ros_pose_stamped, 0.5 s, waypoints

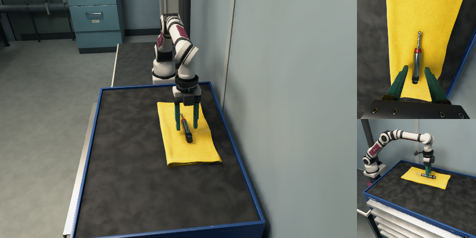R 515 39 1000, 6 1 -100, -6 100 0, 45. Camera 1242 -64 1585, -79 8 -61, 11 99 0
pose: {position: {x: 0.5153, y: 0.0391, z: 0.9999}, orientation: {x: -0.030, y: 0.999, z: 0.002, w: 0.030}}
gripper: {position: 0.0452}

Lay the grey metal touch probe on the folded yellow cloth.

pose: {position: {x: 0.4825, y: 0.0370, z: 1.0796}, orientation: {x: -0.030, y: 0.999, z: 0.002, w: 0.031}}
gripper: {position: 0.0492}
